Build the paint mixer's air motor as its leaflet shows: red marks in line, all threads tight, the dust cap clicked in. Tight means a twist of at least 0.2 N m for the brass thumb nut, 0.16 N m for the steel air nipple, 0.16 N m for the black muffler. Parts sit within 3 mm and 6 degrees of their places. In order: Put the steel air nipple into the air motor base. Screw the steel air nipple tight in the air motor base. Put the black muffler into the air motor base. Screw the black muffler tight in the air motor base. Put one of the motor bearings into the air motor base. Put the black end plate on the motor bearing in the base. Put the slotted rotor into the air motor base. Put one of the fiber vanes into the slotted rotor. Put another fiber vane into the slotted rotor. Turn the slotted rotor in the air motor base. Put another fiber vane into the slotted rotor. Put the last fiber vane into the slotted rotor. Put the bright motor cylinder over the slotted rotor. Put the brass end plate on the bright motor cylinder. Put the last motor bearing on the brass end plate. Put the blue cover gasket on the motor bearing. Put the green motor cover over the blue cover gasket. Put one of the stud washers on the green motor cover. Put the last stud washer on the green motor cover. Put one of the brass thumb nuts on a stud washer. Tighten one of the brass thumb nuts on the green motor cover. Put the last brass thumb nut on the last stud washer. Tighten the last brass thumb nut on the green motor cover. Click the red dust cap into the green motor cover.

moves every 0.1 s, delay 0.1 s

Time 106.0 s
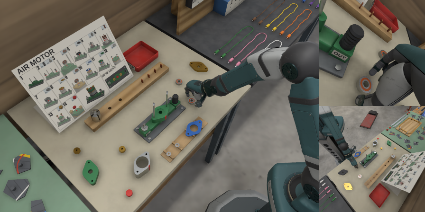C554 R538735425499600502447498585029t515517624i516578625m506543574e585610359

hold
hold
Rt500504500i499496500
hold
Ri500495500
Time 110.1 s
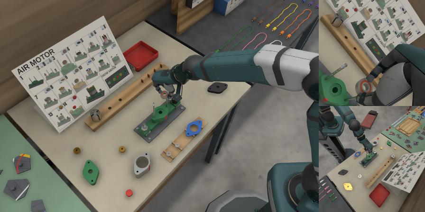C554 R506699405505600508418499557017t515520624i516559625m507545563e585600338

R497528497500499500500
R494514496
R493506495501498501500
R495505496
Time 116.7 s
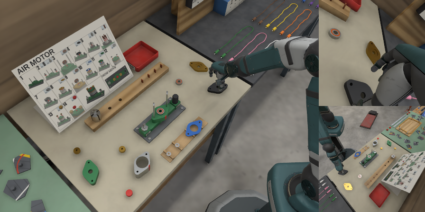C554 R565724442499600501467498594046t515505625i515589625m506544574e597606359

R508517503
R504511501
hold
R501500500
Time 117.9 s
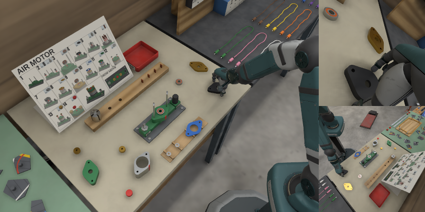C554 R569735444500600502470498595046t515505625i515589625m506544574e597612367

hold
Rt500504500i500494500
hold
Ri500494500
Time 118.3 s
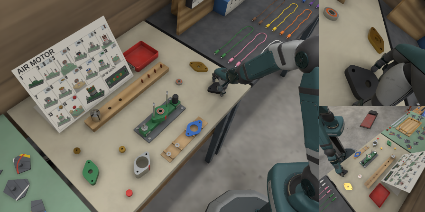C554 R569735444500600502470498595045t515505625i515586625m506544574e597612367

Rt500504500i500495500
Ri500495500
Rt501500500i500499500
Rt500506500i500493500m500500499
Rt501516499i501485498m500500497
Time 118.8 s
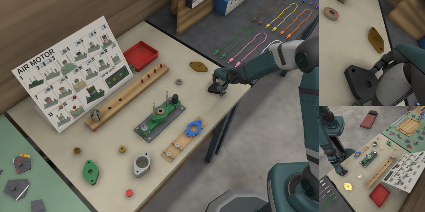C554 R569735444500600502470498595041t515506624i515581625m506544574e597612367

Rt501526498i502476496
Rt502526497i503478495m500500497
Rt502530495i503475494m500500497
Rm500500497
R501498500i502475494m500500497
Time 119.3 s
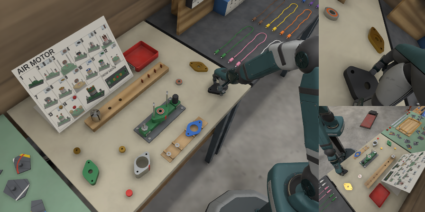C554 R569735444500600502470498595035t515509624i516576625m506544570e597612367

R501491500m500500497
R501488500
Ri503473493m500500497
R501496499
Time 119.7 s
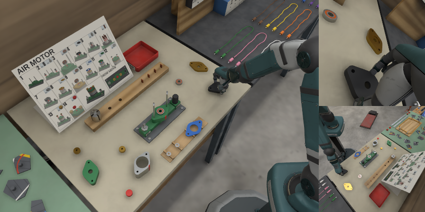C554 R569733444500600502470498595034t515511624i515577625m506544566e597610365

R500499500
Rt502527495m500501498
R496494498
R491485494500498500500
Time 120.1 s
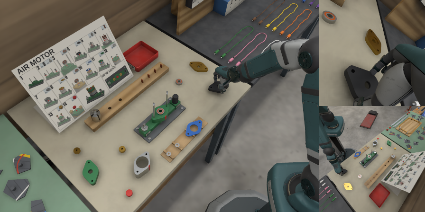C554 R569732443500600502470498595034t515511624i515577625m506544564e597610365

R481477488500495500500
R470471483501492500500
R463469479501491500500
R460468476501490500500
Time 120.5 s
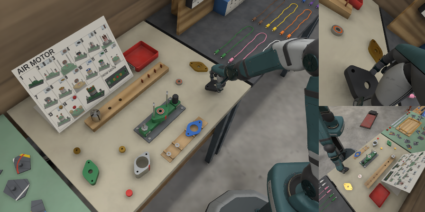C554 R562724439500600503464497593035t516511624i515577625m506545563e596606358

R459468474501490500500
R458468474501489500500
R458467474501489500500
R459466474501490501500
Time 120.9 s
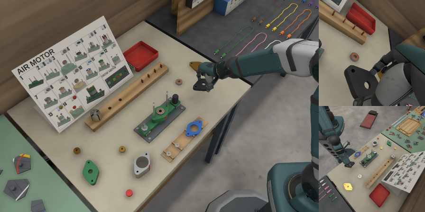C554 R546712430499600505451496587035t516511624i515577625m506545563e595600347

R460466473501490501500
R458468472501489501500
R456472471501489500500
R454476471500489501500
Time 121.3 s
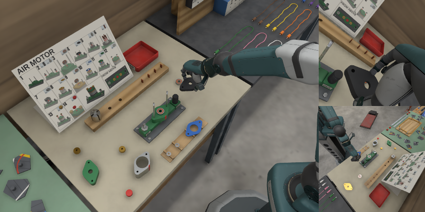C554 R530698419498600506438494578035t516511624i515577625m506545563e595596338

R454481471501489501500
R455485471501489501500t500527496
R462491475501491501500
R472496481500493500500
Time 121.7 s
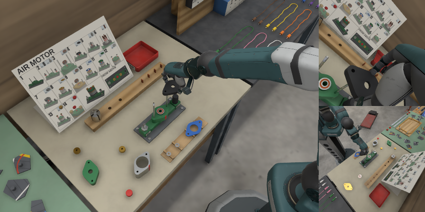C554 R513690408496600507427492568035t516511624i515577625m506545563e592596334

R482502488500496500500
R488506493500498501500
R493510496500499501500
R498511497
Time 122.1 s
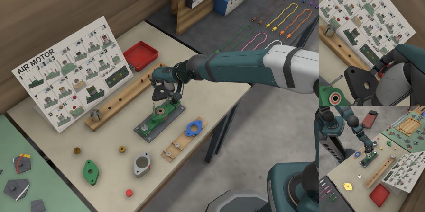C554 R504691403495600508422492562035t515511624i515576625m506545563e589597334

R500508499
hold
R500500500
hold
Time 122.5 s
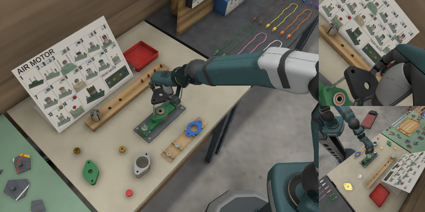C554 R503694403495600507422492562035t515511624i515576625m506545563e588598335

hold
R499500500
R499501500
R499502500
R500503499
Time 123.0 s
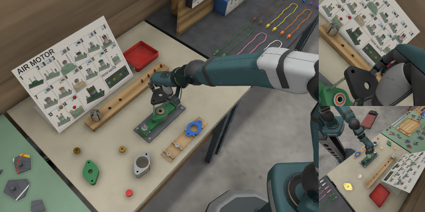C554 R503695403495600507422492562035t515511624i515576625m506545563e587598335

R500504499
R500505500t503528495
hold
hold
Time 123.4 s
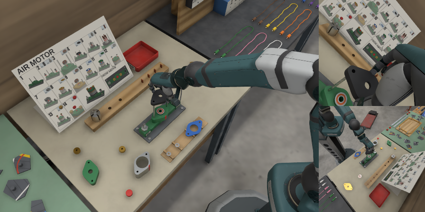C554 R503696403495600508422491562035t515510624i515576625m506545563e587598336

R500503500
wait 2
R500502501
R500500501
R500499501
R500498501
R500499501500500499500
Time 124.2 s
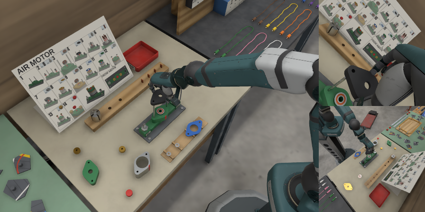C554 R503696403495600507422492562035t515510624i515576625m506545563e587598336

R500500501
R500502500
R500503500
R500503500
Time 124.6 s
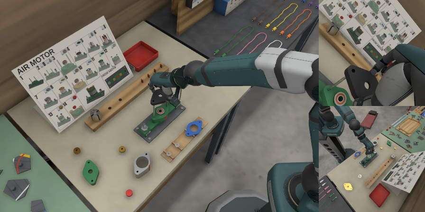C554 R503696403496600507422492562035t515510624i515576625m506545563e586598336

hold
hold
hold
R501504499
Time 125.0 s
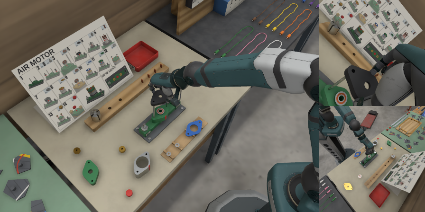C554 R503697403496600507422492562035t515510624i515576625m506545563e586599336

R502508498501500500500
R502507499
R502504500
R502502500
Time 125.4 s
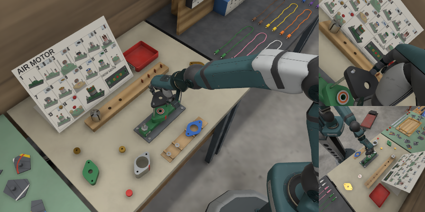C554 R503700403495600508422492562035t515511624i515577625m506545563e586599337

R502502500
R502502500
R502502501
hold
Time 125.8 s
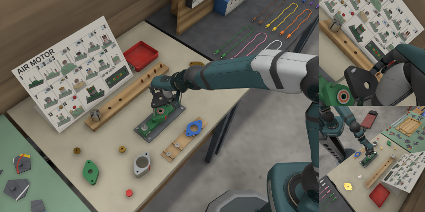C554 R503701403496600508422492562035t515511624i516577625m506545563e585599337

hold
hold
R499503501497501498500
R498507502495501496500
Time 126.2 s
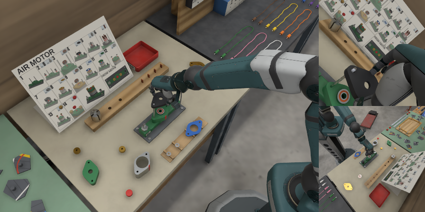C554 R503701403496600508422492562035t515511624i516577625m506545563e585599337

R498514502
R499520501
R499525500500500500500
R499527500
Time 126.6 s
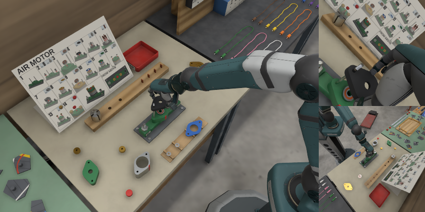C554 R503708403500600504422497562035t515510624i516576625m506545563e581602340

R500526500
R501524500
R501519501
R501513501
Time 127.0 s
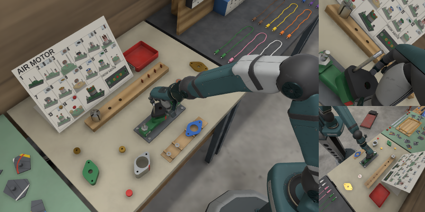C554 R503718403500600503422498562035t515510624i516576625m506545563e577605344

R501506501
R500502500
hold
R500500500
hold
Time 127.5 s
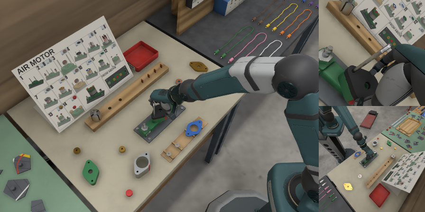C554 R503721403500600504422498562035t515510624i516576625m506545563e575607345

hold
R500501501t502514499i501487498
Rt500499500i500499500
Rt500498500i500502500
Rt500496500i500504500
Rt500492500i500513500m500499503
Rt500492500i500513500m500500506
Rt500498500i500508500m500500506
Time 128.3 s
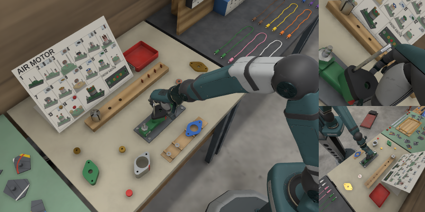C554 R503721403500600504422498562043t515505624i515581626m506545563e575607346

Rm500500506
R500494499t501503500m500499505
R500483499t500502500m500499504
R499478499m500500503
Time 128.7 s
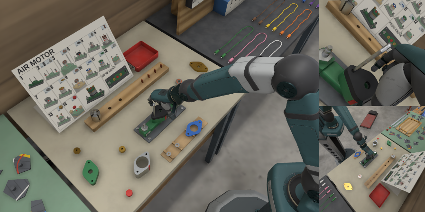C554 R503721403500600504422498563049t515503624i515590626m506544571e576607345

R498480500t500501500
R496487500m500500501
R494492500500499500500
R492490499t500503500i500497500
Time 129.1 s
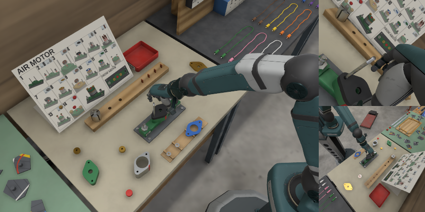C554 R502713403499600504422497562048t515504624i515590626m506544574e578604343

R489482499500499500500t500508500i500493500m500500498
R485471499500498500500t500503500i500497500m500500499
R482461499500498500500t500499500i500501500m500500501
R474461500500497500500t500498500i500502500m500500501
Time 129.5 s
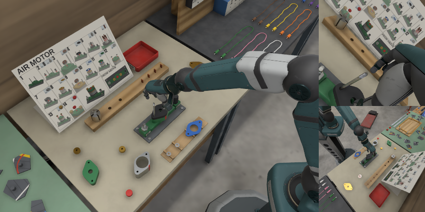C554 R498706403499600503421497561040t515509624i515585626m506544573e579603341

R464472500499496500500m500500501
R454489498499496500500t500503500i500497500
R449502497499495501500t500509500i500491500m500500498
R448511496500495501500t500503500i500497500m500500499
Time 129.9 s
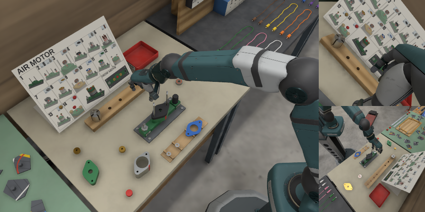C554 R484694403500600502418498557043t515507624i515586626m506543574e575605341

R448515497500495501500t501512499i501489499m500500498
R448516497500496501500t500498500i500502500m500500501
R447516496500496501500
R448516496500497501500t499496500i499505500
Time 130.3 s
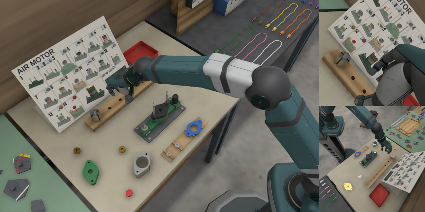C554 R463699402499600502414499551029t516516624i516577625m506544573e561617346

R450517497500497501500m500500501
R458517498500498501500i500499500
R470517497500498501500
R482517497
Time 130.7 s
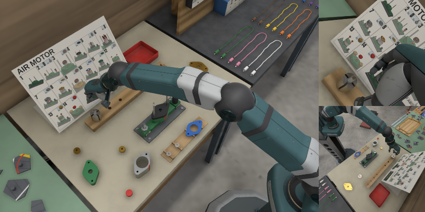C554 R443706401499600501412499547035t515512624i515582625m506543574e547636349

R492518498
R497515499
hold
hold
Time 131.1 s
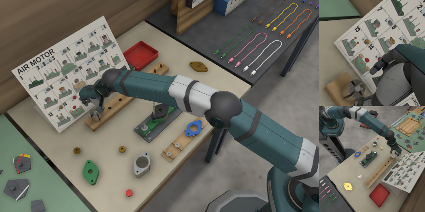C554 R439713400499600500411499546035t515512624i515581626m506543574e544643349

hold
R500510500
R499521501
R498526501
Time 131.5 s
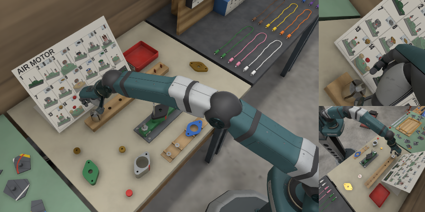C554 R439714400498600501411498546035t515512624i515581626m506543574e543644350

R498524501
R500515500
R501507500
hold
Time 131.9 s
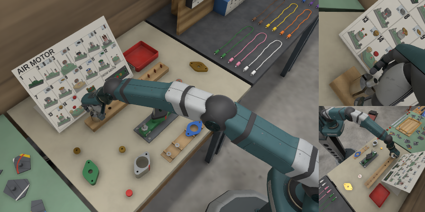C554 R438724400498600501411498546035t515512624i515581626m506543574e542649350

hold
Rt501505500i500495500
hold
R500500500i500495500
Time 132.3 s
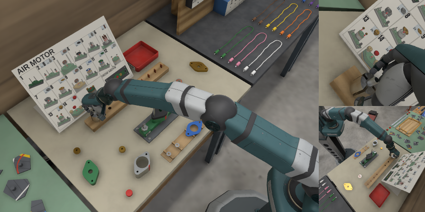C554 R438724400498600501411498546032t515514624i515579626m506543574e542648350

Rt500504500i500495500
Rt500504500i500495500
Ri500495500
Rt500504500i500495500
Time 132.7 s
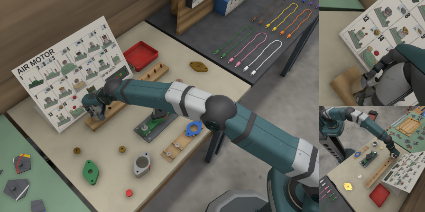C554 R438724401498600501411498546024t515519624i515573626m506543574e542648350

Rt500499500i500497500
Rt500504500i500495499m500500499
Rt500509499i501490498m500500497
R500499500t501513498i502487497
R500494500m500500497
R500488500t501514497i501486496m500500497
R500483500i501486497m500500497
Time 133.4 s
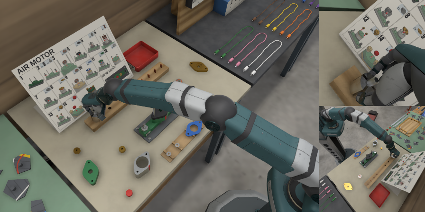C554 R438724401499600501411498546021t515521624i516570626m506543571e542648350

R501483500m500500497
R501488501m500500497
hold
R500497500m500500497
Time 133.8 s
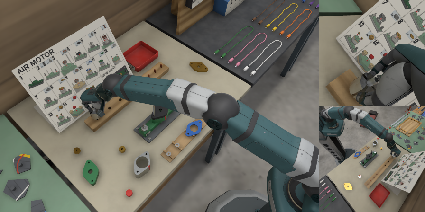C554 R438718401498600501411498547021t515521624i516570626m506544568e543646350

hold
Rm500500497
hold
R505494500
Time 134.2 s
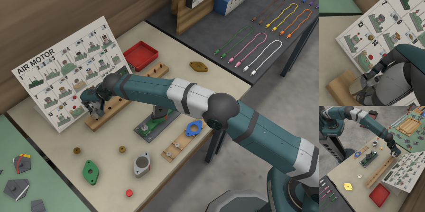C554 R438718401498600501411498547021t515521624i516570626m506544564e543646350

R513486500500501500500m500501499
R525478501500502500500
R537475502500503500500
R545475503500504500500
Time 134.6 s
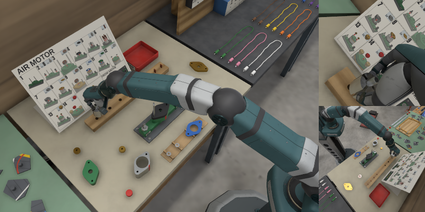C554 R443713401498600501412498548021t516521624i516570626m506544563e546638349

R548475503500504500500
R548475503500504500500
R549473501500504499500
R550473501500504499500
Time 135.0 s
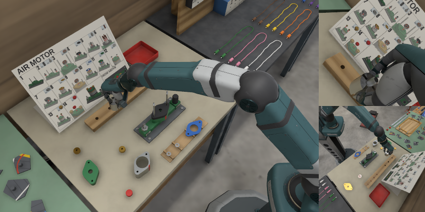C554 R464702402497600502415497553021t516521624i516570626m506545563e563615345

R550473503500505499500
R550474504500505499500
R550473503500506499500
R550481502500506499500
